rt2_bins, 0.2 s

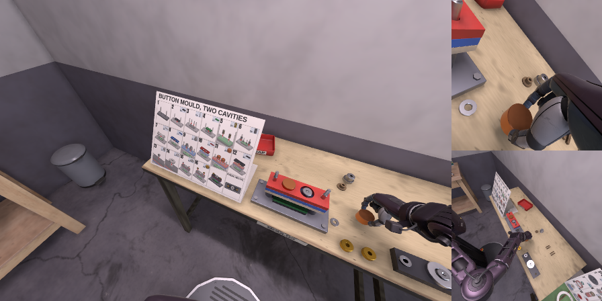R 484 -262 74, 0 0 -100, 96 29 0, 22, tips 13 16 104, 13 62 105, 5 38 52, -9 36 47, -18 35 42. Base. Camera 124 31 557, 63 30 -72, 43 -90 0

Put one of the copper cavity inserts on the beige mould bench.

0 129 127 112 128 128 128 233 128 128 128 128 128 128 128 128 128 128 128 128 128 128 128 128 128 128
